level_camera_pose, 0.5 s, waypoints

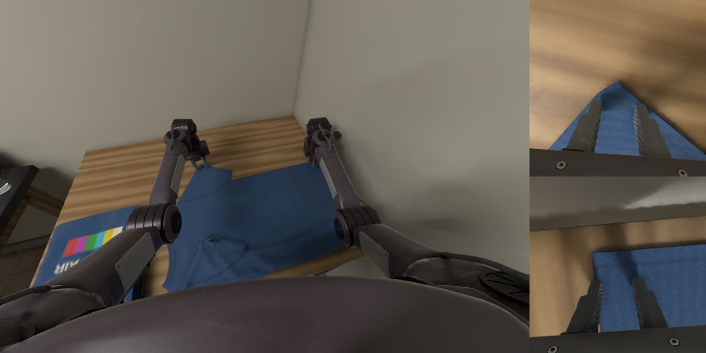R 220 621 525, 13 99 4, 28 1 -96, 31. L -288 621 507, 0 100 0, 93 0 38, 33. Base. Head -5 54. Camera 646, 0 81 58, 100 0 0
R555655381513599504528501404031 L428655377500600500593500538033 B500500500 E500500

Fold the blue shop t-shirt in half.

R555657381513599504528501404031 L428657376500600500591500540033
